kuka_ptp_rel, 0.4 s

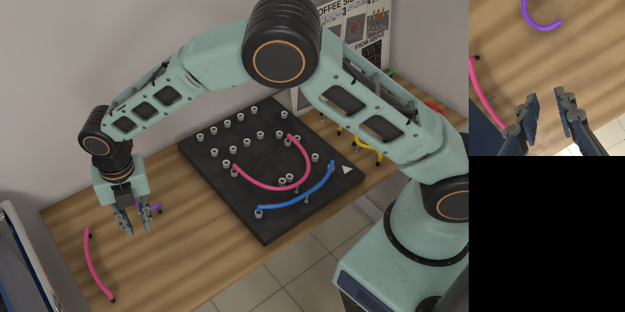R joints -39 47 -2 86 1 49 63, 477 334 885, -2 -3 -100, -45 -89 3, 26. Torso joints 378. Base. Camera -51 547 1695, 48 -46 -75, -69 -72 0

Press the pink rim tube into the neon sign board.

PTP_REL {A1 -2.06, A2 11.63, A3 2.36, A4 -20.47, A5 -1.70, A6 8.13, A7 -4.64}
